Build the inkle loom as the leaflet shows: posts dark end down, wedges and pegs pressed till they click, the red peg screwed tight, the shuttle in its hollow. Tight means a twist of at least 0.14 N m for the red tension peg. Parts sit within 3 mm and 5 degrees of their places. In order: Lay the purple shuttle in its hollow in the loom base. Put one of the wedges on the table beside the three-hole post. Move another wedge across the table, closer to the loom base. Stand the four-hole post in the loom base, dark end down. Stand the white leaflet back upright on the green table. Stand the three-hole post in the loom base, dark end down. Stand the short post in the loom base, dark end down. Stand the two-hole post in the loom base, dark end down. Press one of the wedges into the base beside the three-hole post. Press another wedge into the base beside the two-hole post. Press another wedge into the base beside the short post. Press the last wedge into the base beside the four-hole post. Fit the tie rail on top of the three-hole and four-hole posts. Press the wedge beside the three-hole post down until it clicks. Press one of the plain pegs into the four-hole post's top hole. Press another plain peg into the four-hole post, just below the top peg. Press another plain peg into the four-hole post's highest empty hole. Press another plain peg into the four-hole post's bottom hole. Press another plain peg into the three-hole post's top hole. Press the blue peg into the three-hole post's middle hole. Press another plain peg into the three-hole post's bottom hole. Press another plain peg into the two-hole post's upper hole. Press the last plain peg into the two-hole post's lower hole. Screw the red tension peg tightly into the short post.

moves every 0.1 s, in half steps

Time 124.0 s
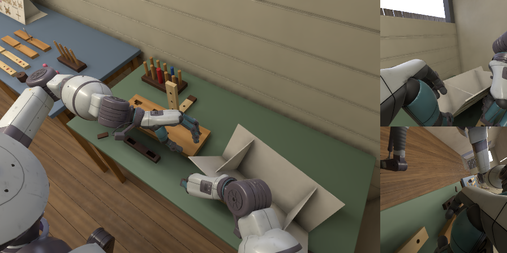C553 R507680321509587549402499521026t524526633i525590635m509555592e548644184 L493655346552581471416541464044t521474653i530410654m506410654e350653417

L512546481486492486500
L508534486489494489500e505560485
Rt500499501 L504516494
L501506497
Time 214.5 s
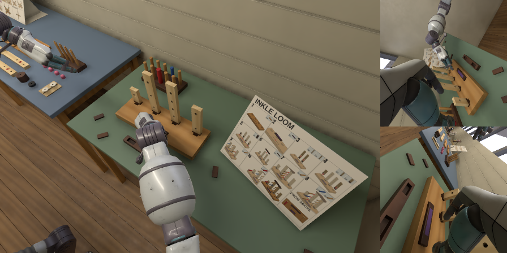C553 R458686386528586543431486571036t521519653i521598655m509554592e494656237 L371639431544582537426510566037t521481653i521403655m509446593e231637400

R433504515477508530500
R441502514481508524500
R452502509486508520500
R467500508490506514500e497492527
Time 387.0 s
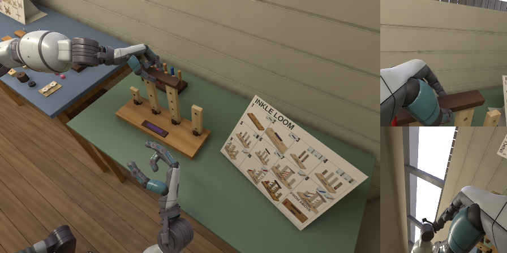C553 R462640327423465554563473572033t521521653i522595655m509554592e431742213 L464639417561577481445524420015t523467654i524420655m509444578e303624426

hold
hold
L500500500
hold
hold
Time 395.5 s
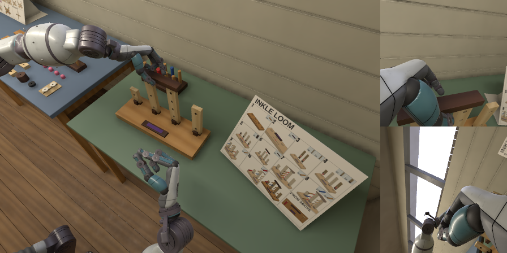C553 R461639328423466554563471572000t521548654i525564655m509554588e431742214 L464642417550580467444501417030t522477653i522408654m509445593e308621426

R483470545500500478500t501502499i500501500m500500504 L500440500
R478462562500500470500t501507498i501496499m500500502 L500424500e509466495
R474456574502498465500t501505499i500499500m500500502 L500406500e514456493
R470452580500498461500t501509498i500496499m500500501 L500398500e516456492
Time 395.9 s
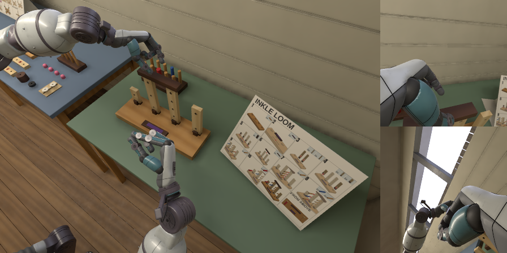C553 R456632341417482552554458573000t521548654i525564655m509554591e442736224 L464626417550580467444500417030t522477653i522408654m509445593e310615425

R469452582500500460500t502515495i502488495m500500498 L500404500e514464493
R470454580499500458500t502513496i502489496m500500496 L498420501e514468493
R473464576502500459500t503522491i504479491 L500438500e512474493
R475472571502500459500t504528488i505472487m500500496 L500456500e509480495
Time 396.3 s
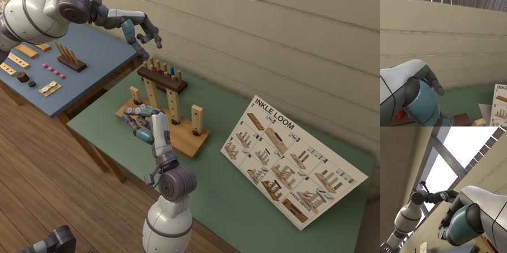C553 R450625356414506551540444573000t520551653i525564655m509554587e455724240 L464611417550580467444501417030t522477653i522408654m509445593e313609424

R478484568502500459500m500500496 L501476502
R483488562502500459500m500500496
R484498559504500458500m500500496
R486502554504500460500m500500496
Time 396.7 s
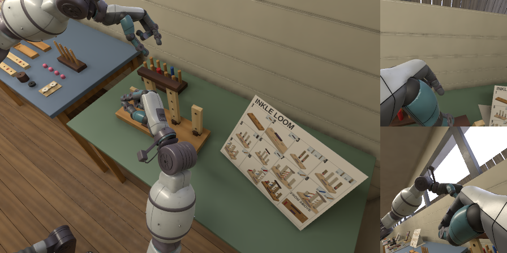C553 R446624369419529551521434572000t520551653i526563655m509555582e463714252 L464609418550580467444500417030t522477653i522408654m509445593e314607423

R487508552504500460500
R490514548502500459500m500501497
R492518546504500458500
R491522544504500458500
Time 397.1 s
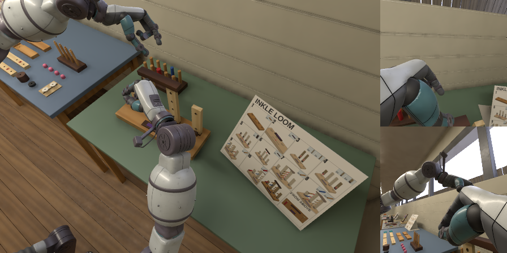C553 R445628379430549551501429570000t520551653i526563655m509555579e467706259 L464609418550580467444501417030t522477653i522408654m509445593e314607423

R492526541504498460500
R493528539504498460500
R493532539504498460500
R495532538504500458500
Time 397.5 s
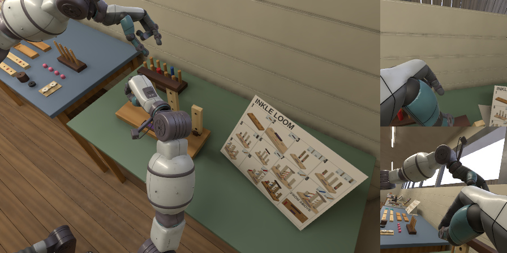C553 R444635387445565552480429568000t520551653i526563655m509556579e470700265 L464609418550580467444501417030t522477653i522408654m509445593e314607423

R494536536502498459500
R494538536504498458500
R494542534504498460500
R494544534504498460500
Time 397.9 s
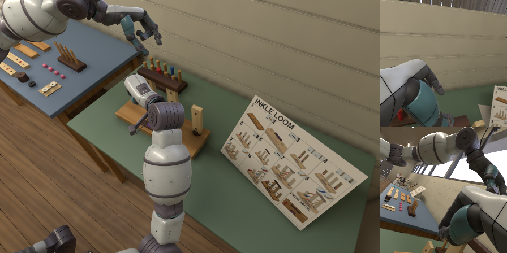C553 R444643393462576553462435566000t520551653i526563655m509556579e471695268 L464609418550580467444501417030t522477653i522408654m509445593e314607423

R496546534502496459500
R497548531502496459500
R499550530504496460500
R498556529504496460500
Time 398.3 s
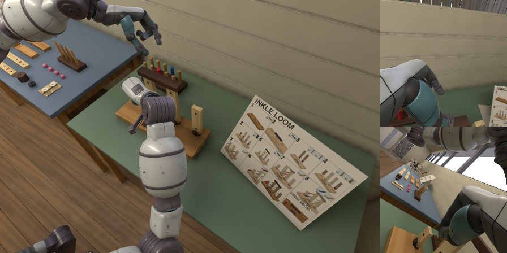C553 R444654400486583554442449563000t520551653i526563655m509556579e472692270 L464609418550580467444501417030t522477653i522408654m509445593e314607423

R497558527502496459500
R498560524502496459500
R500562523502496459500
R500564522502496461500
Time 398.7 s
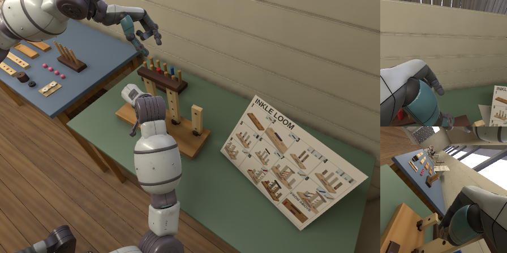C553 R445665405505583555429464561000t520551653i526563655m509556579e472692271 L464609418550580467444501417030t522477653i522408654m509445593e314607423

R500564522502496461500
R501566521502496461500
R502568523502496459500
R505570524502494461500
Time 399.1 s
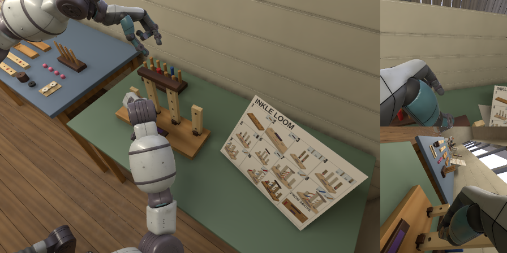C553 R446680410529577557419487558000t520551653i526563655m509556579e472692271 L464609418550580467444501417030t522477653i522408654m509445593e314607423

R505568526502496465500
R511564528503496473500
R512550527501498485500
R515536522500500494500
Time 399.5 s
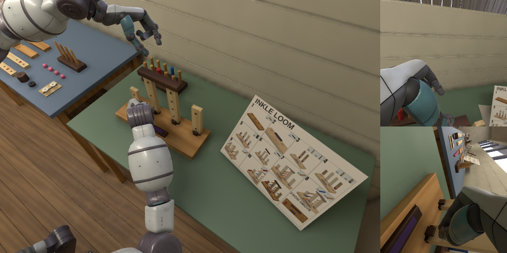C553 R449691415539571559417500556000t520551653i526563655m509556579e470694271 L464609418550580467444501417030t522477653i522408654m509445593e314607423

R509518514
R505510507
hold
hold
R498502501500498500500
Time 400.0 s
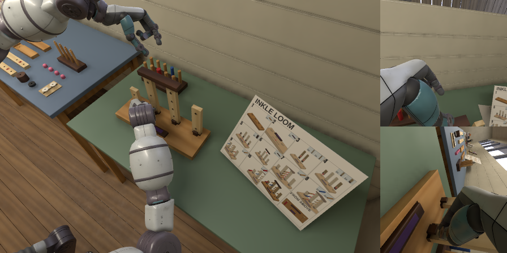C553 R450693417539571558417500556000t520551653i526563655m509556579e470695272 L464609418550580467444501417030t522477653i522408654m509445593e314607423

R499504503
R498506507
R498506507500498500500
R500506506
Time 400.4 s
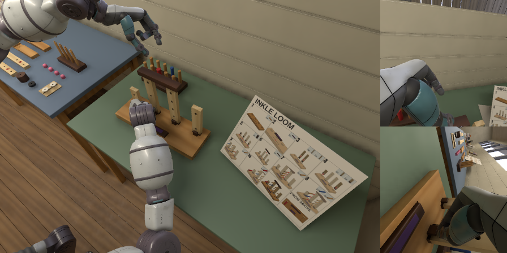C553 R449694418539571559416500555000t520551653i526563655m509556579e469695273 L464609418550580467444501417030t522477653i522408654m509445593e314607423

R501506504
hold
hold
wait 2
R500502500501500502500
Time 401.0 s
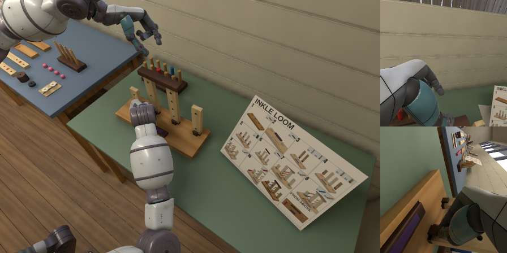C553 R449695418538571559416500554000t520551653i526563655m509556579e469695273 L464609418550580467444501417030t522477653i522408654m509445593e314607423

R500504500
R502506499
R500506500
R501506502
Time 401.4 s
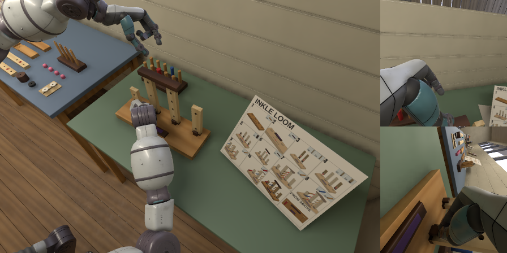C553 R449696418538571559416499554000t520551653i526563655m509556579e469696272 L464609418550580467444501417030t522477653i522408654m509445593e314607423

R501506502
R500506500
R500508500
R500508500 L500500500
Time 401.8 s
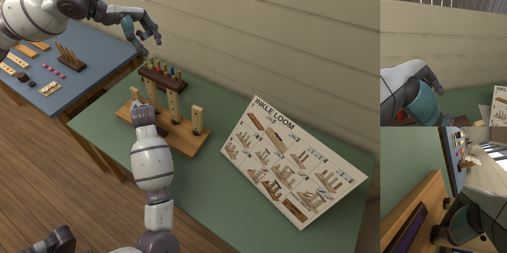C553 R449697418538571559416499554000t519551653i526563655m509556579e469696272 L464609418550580467444501417030t522477653i522408654m509445593e314607423

R503510501
R503512501
R503514503
hold
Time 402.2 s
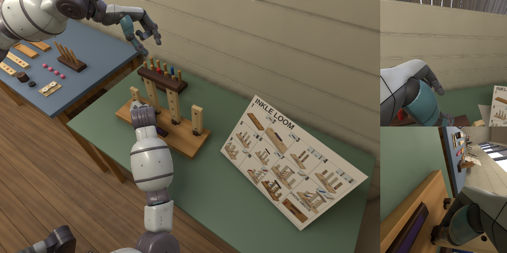C553 R449697418538571560416499554000t519551653i525563655m509556579e468697272 L464609417550580467444501417030t522477653i522408654m509445593e313607423

hold
R507504506497500499500
R507496508496500500500
hold
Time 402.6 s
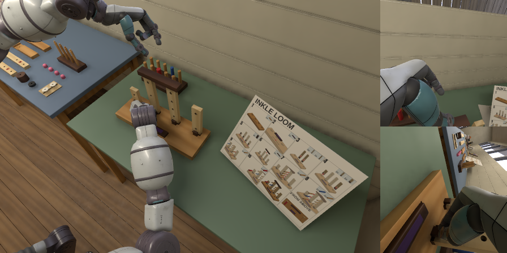C553 R449696418538572559416500554000t519551653i526563655m509556579e469696273 L464609417550580467444501417030t522477653i522408654m509445593e313607423

hold
hold
R499490496
R493478488501502497500
R487460477
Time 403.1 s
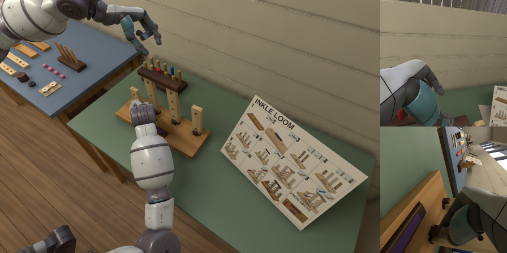C553 R449694418538572558416501554000t519551653i526563655m509556579e469695273 L464609418550580467444501417030t522477653i522408654m509445593e314607423

R482450470502500499500
R485444476502500499500
R491450486
R497460497
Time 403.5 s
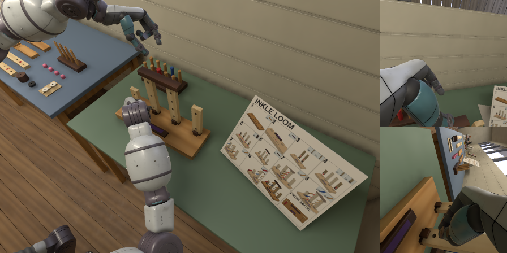C553 R446684413539571559416500555000t519551653i526563655m509556579e472692272 L464609417550580467444501417030t522477653i522408654m509445593e313607423

R498470501
R498484501
R500494500
hold
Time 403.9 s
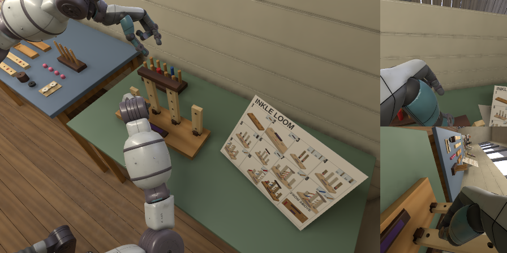C553 R446680413539571559416501555000t519551653i526563655m509556579e472690273 L464609418550580467444501417030t522477653i522408654m509445593e313607423

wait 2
B500499500
B501496500
B502491500
B504486500
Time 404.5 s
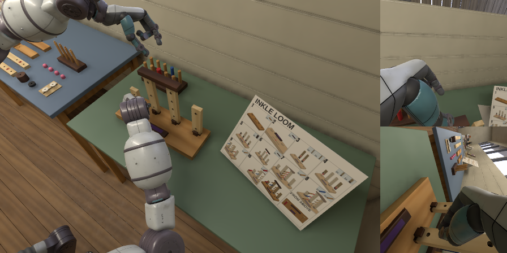C553 R447680412539571559416501555000t519551653i526563655m509556579e473690272 L465609417550580467444501417030t522477653i522408654m509445593e315607422

B505482500
B506477500
B506473499
B507470499
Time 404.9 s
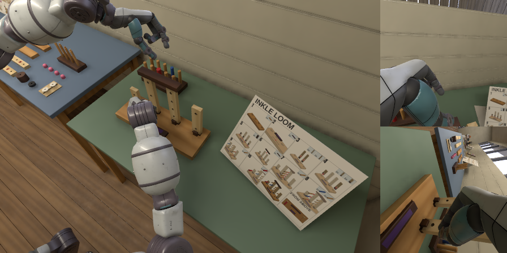C553 R454680407539571559416501555000t519551653i526563655m509556579e481690267 L472609412550580467444500417030t522477653i522408654m509445593e322607417

B508467499
B509464500
B510462500
B510460500
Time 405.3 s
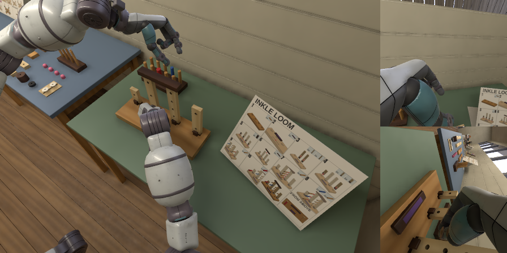C553 R466680398539571559416501555000t519551653i526563655m509556579e492690258 L484609403550580467444501417030t522477653i522408654m509445593e334607409

B510459499
B510459499
B510459499
B510460500
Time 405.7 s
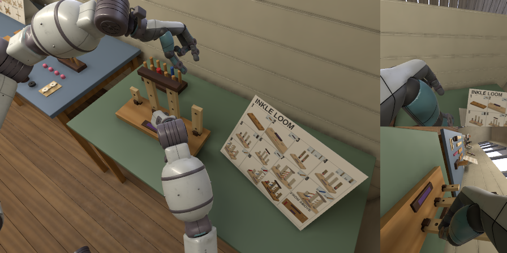C553 R479680389539571559417500555000t519551653i526563655m509556579e506690248 L497609393549580467443501418030t522477653i522408654m509445593e348607399

B510461500
B509463500
B508466499
B508469499
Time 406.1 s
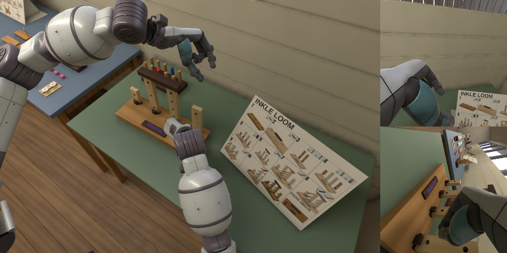C553 R493680379539571559417500555000t519551653i526563655m509556579e518690239 L511609383549580467443501418030t522477653i522408654m509445593e361607390

B507472500
B506476500
B505480500
B504484499
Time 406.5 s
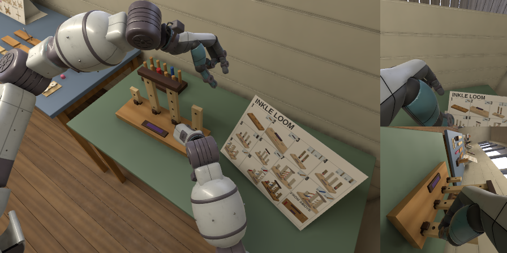C553 R501680373539571559417500555000t519551653i526563655m509556579e527690232 L519609377549580467443501418030t522477653i522408654m509445593e369607384

B503489500
B501494500
hold
hold
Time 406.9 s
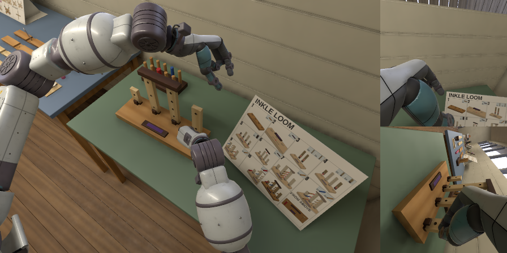C553 R504680370539571559417500555000t519551653i526563655m509556579e529690230 L523609375549580467443501418030t522477653i522408654m509445593e372607382

hold
hold
hold
hold
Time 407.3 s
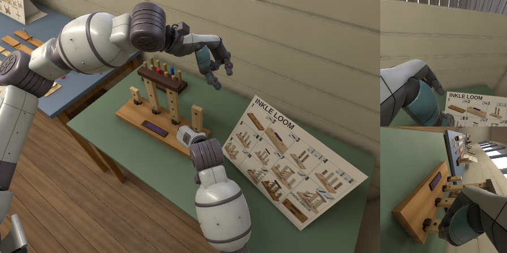C553 R504680371539571559417501555000t519551653i526563655m509556579e529690231 L522609375549580466443501418030t522477653i522408654m509445593e372607382

hold
hold
R488490502496498506500 L500484500
R475478503494496513500 L500464500
R461464504489496521500 L500440500
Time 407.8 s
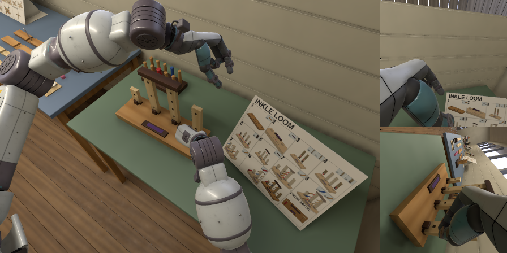C553 R502678371536573558416498554000t519551653i526563655m509556579e529689233 L522606375549580466443501418030t522477653i522408654m509445593e372606381

R453458505486494526500 L499426498e517466489
R443448508484494532500 L499412498e520458486
R441444509483492534500 L498406501e522454483
R438442511480492537500 L500406500e525456482
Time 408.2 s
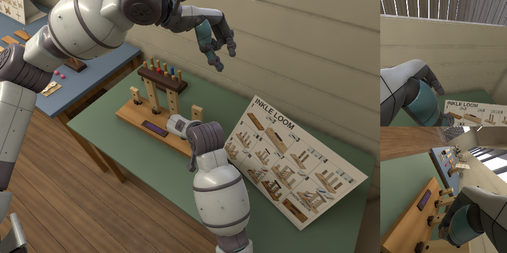C553 R490669372517584551415486551000t519551653i526563655m509556579e526683242 L522589375549580466443500418030t522477653i522408654m509445593e376599379

R438442517479494536500 L500404500e526454479
R438434528478496534500 L500406500e528454479
R439430538476498533500 L499408498e533466481
R447422552474502529500 L499420498e539480485
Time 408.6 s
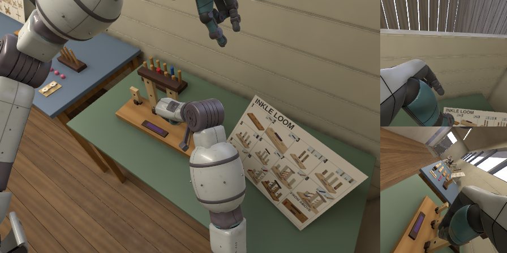C553 R477657376494593537418474552000t519551653i526563655m509556579e520675256 L522570375549580466443500418030t522477653i522408654m509445593e382590375

R452422567473506525500e464404582 L500436500
R463424582476514522500e480376565 L501454502
R472432590479522518500e490358547 L500466500
R482438590484530519500e490364531 L499480498
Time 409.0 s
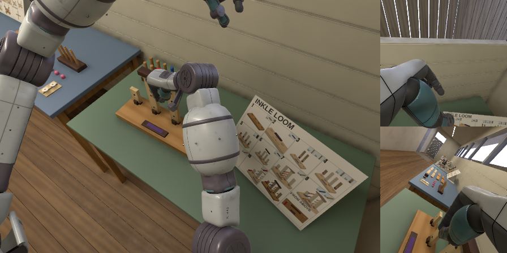C553 R468642391481596521428472563000t519551653i526563655m509556579e515652270 L522560375549580466443500418030t522477653i522408654m509445593e387587372

R491446589488534519500e485380523
R494456588492536518500e479394523
R497466584493536515500e472406523
R500478573494532513500e471430519
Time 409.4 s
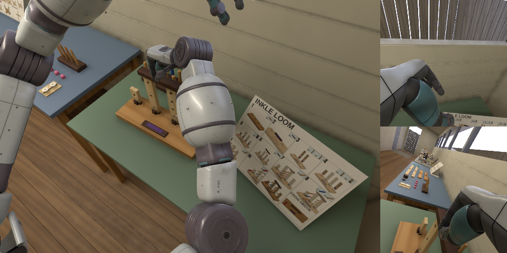C553 R466633406474595517445471578000t519551653i526563655m509556579e509629276 L522559375549580467443501418030t522477653i522408654m509445593e388586372

R500494558497526510500e476452515
R500514534500516504500e492478501
R501526515e506488493
R504524500e514498486
